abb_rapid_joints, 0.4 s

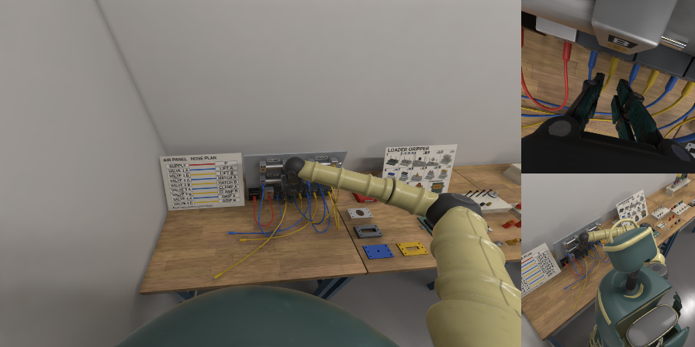R joints 73 39 94 109 -111 -84 61, 703 -73 123, 12 2 -99, 17 -98 0, 24. Torso joints 758. Head 6 43. Camera 133 8 812, 73 7 -68, 10 -100 0
MoveAbsJ [72.8,38.7,93.7,109.2,-111.2,-84.0,60.8], vmax, fine, tool0;
g_MoveTo 23.9;
Set_torso [758.2];
Set_head [5.6,43.0];

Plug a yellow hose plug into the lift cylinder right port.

MoveAbsJ [73.3,41.6,92.9,115.9,-109.9,-85.0,57.8], vmax, fine, tool0;
Set_torso [757.2];
Set_head [5.5,42.9];
